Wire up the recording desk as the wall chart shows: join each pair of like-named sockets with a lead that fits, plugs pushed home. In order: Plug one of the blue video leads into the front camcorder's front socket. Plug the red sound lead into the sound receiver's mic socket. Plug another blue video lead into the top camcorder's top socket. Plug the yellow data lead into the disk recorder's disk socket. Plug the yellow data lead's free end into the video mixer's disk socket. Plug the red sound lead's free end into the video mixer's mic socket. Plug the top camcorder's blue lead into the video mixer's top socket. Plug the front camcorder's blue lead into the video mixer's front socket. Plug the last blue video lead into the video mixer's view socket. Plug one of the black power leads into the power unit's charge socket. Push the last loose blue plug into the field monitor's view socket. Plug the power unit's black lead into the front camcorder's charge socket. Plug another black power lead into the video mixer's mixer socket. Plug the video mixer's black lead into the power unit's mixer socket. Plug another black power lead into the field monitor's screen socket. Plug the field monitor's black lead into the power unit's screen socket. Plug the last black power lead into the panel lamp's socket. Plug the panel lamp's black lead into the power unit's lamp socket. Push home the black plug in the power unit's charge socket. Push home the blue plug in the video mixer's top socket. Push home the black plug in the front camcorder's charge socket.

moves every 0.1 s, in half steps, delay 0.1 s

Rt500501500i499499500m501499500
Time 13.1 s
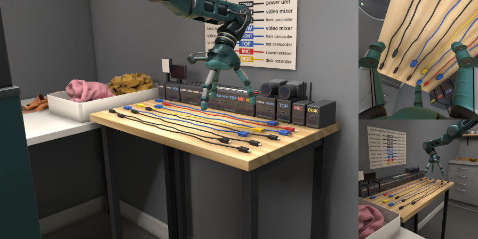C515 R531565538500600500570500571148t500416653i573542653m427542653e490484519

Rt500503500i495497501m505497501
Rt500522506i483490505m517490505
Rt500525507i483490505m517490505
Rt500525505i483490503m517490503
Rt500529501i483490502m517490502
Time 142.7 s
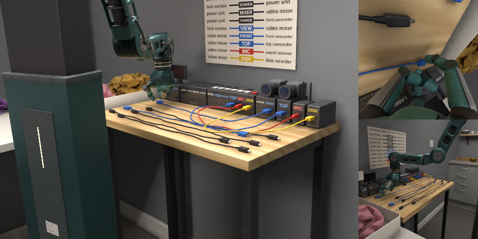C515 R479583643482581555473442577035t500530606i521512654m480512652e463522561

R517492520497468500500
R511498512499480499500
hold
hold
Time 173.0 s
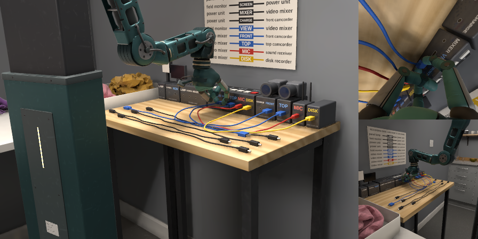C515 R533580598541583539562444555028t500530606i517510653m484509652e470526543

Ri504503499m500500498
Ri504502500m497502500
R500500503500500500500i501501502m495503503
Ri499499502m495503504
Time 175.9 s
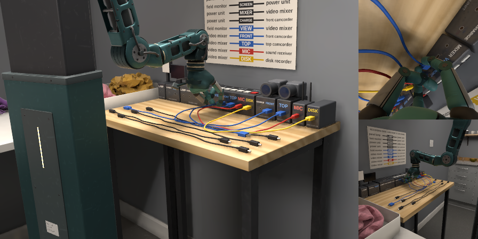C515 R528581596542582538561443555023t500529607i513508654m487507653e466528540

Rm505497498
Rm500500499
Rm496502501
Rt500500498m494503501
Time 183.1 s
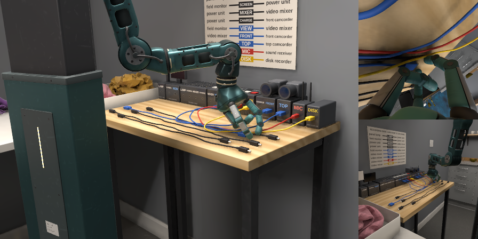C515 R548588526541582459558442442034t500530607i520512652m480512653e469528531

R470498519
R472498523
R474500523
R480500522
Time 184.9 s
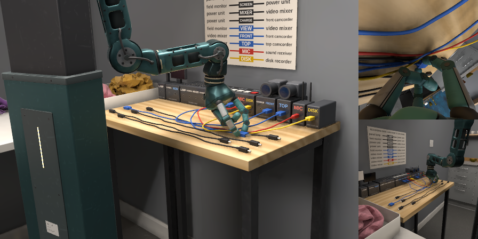C515 R540588533541582459558442442028t500529607i517510653m483510653e462529531

hold
hold
hold
R489488488500502500500
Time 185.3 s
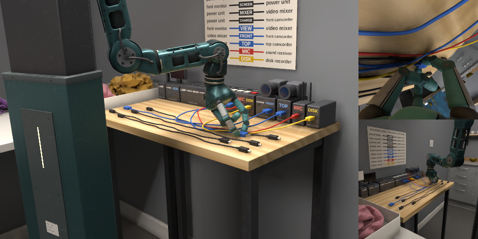C515 R540588533541582459558442442028t500530607i516509652m483510652e462529531

R477478474
R463474457500506500500
R450474445500512500500
R440474439500518500500
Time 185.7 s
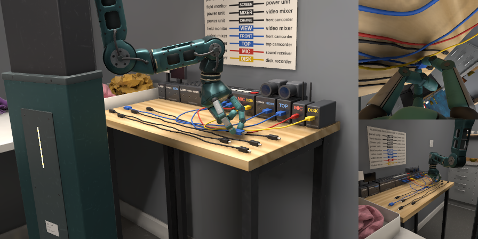C515 R536584528540582459557442441028t500529607i515509652m483510652e458529529

R435474437500520500500
R433474440499520501500
R430472446497520500500
R431474455497516500500
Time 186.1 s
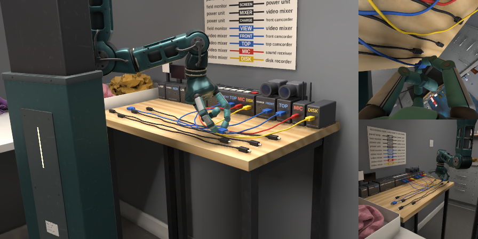C515 R522579515534582454548443434028t500529607i515509652m483510652e445529528

R434476466499512499500
R448482478
R462488488499504501500
R481494494
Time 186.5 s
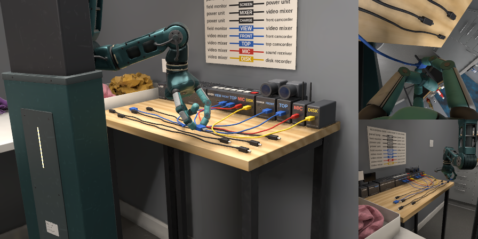C515 R509574508530582451542443430028t500529607i515509652m483510652e433527530

hold
hold
hold
R504498517500498500500
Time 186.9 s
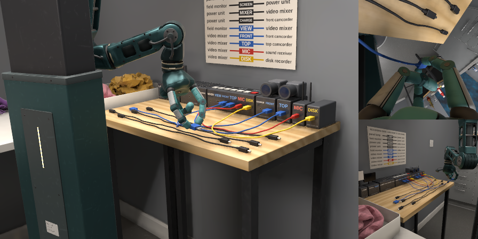C515 R506573506529582451542443430028t500529607i515509652m483510652e432527531

R508496539500494500500
R515496564500484500500
R516498584500472500500
R515500601500458500500
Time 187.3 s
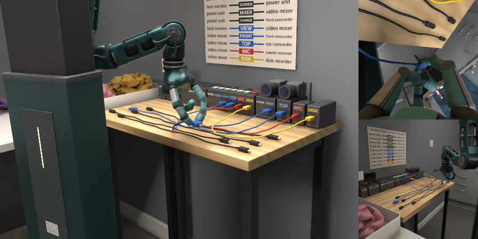C515 R507572512531582451544442431028t500530607i515509652m483510652e432527527

R511502611500448500500
R502502609501444501500
R492504602501444501500
R485504596501444501500
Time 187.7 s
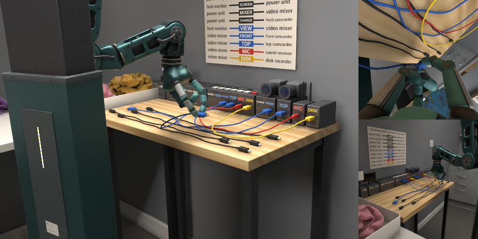C515 R510572536546581465566442452028t500529607i515509652m483510652e437528520

R480504595501444501500
R480504592501444499500
R481506588500444497500
R487508587500444497500
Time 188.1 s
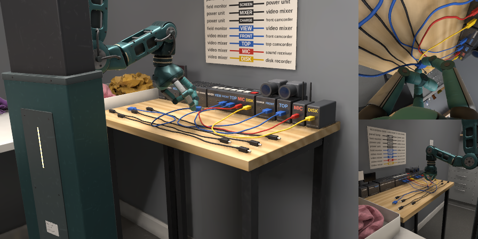C515 R507573557557581486579441482028t500530607i515509651m483510652e441528517

R494506591500444500500
R503506596501444501500
R510506597501444501500
R532510590500448503500
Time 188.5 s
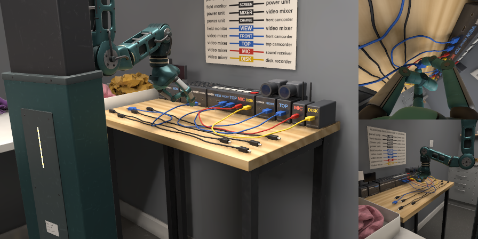C515 R505575577559580509579440516028t500529607i515509651m483510652e448529521

R553514582499452504500
R564518567497462503500
R561520554499470501500
R548518540500482500500
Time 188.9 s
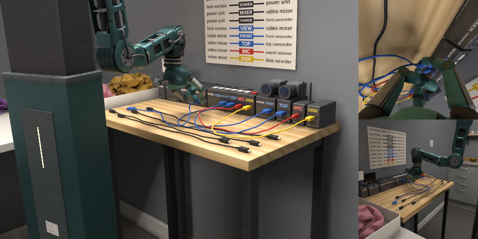C515 R514578595551582528570442542028t500529607i515509651m483510652e458529535

R530512527501490499500
R518506516
R510500509
R504498504
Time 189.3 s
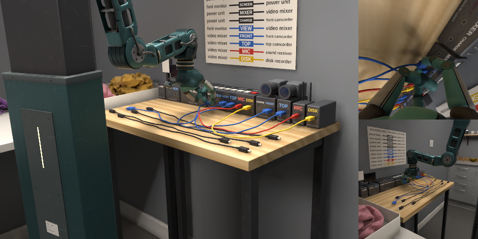C515 R522581602548581533565442549028t500529607i515509651m483510652e464528541

hold
R501500501
hold
hold
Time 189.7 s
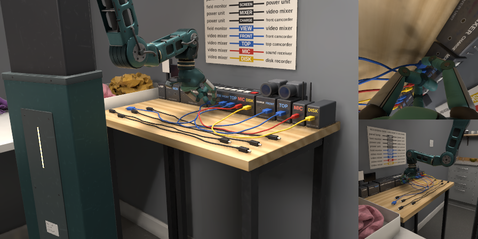C515 R523581603548581533565442548028t500529607i515509651m483510652e464528542

R501502501500502500500
R503502505501506499500
R505500507
R506500505
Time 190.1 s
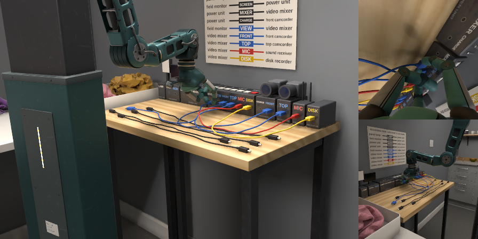C515 R523581603549581532566441547028t500530607i515509651m483510652e464528542

R504500504
hold
hold
R500500500
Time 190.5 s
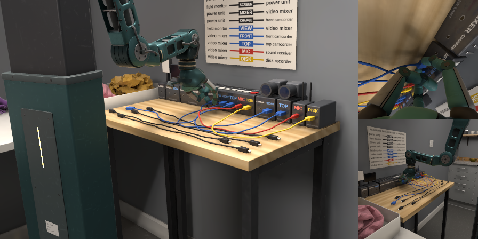C515 R524581604550581532566441546028t500529607i515509651m483510652e465527543

hold
hold
hold
R501500501499500499500
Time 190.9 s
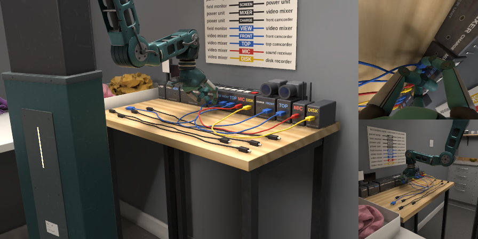C515 R524581604550581532566441546028t500530607i515509651m483510652e465527543

R504500501
R507500504
R507500504
R506500505
